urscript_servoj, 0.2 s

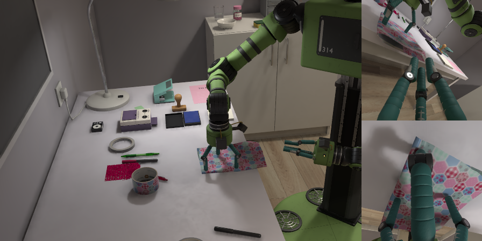R joints 40 38 -48 93 52 -96 25, 478 -226 6, 0 -1 -100, 23 -97 1, 102. L joints 46 29 -126 100 -101 -54 28, 296 -76 33, 38 -92 6, -37 -9 92, 16. Torso joints 688. Camera 1372 462 801, -63 -61 -48, -66 75 -7
servoj([0.6925, 0.6548, -0.8428, 1.6158, 0.9108, -1.6771, 0.4363]) # right
rq_move(0) # right
servoj([0.8023, 0.5082, -2.2027, 1.7391, -1.7574, -0.9412, 0.4959]) # left
rq_move(215) # left
set_torso([0.688])

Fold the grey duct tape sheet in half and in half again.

servoj([0.6851, 0.6480, -0.8493, 1.5949, 0.8989, -1.6572, 0.4278]) # right
servoj([0.7352, 0.4559, -2.2016, 1.5678, -1.8566, -1.1520, 0.8821]) # left
